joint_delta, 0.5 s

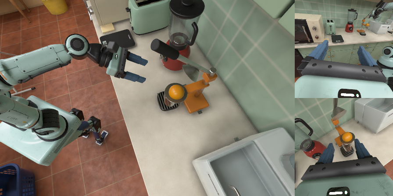R joints 47 -23 18 101 120 -42 69, 252 -549 311, 30 -82 -48, -95 -32 -5, 65. L joints -2 -23 -36 108 56 90 67, 237 279 299, 49 -86 -14, -87 -48 -9, 94. Torso joints 280. Camera -22 -705 753, 37 19 -91, 41 -91 -3

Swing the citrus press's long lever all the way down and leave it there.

R310419305400598584239500
